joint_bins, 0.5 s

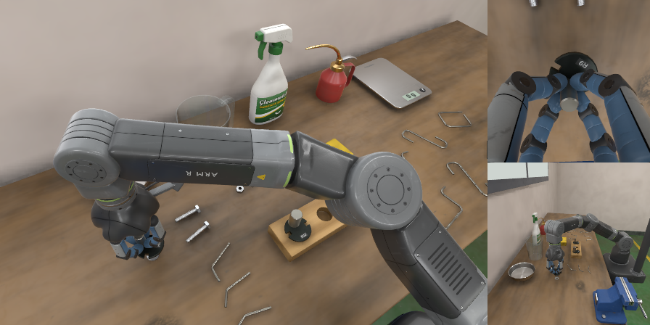R joints -5 61 78 57 121 -98 106, 500 357 69, -3 -2 -100, -71 71 1, 11, tips 0 -13 146, 13 0 147, 0 13 147, -14 0 146. Camera 202 355 620, 51 -37 -78, -53 -85 5

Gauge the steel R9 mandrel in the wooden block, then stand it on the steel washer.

131 131 126 134 127 133 130 0 128 128 128 128 128 128 128 128 128 128 128 128
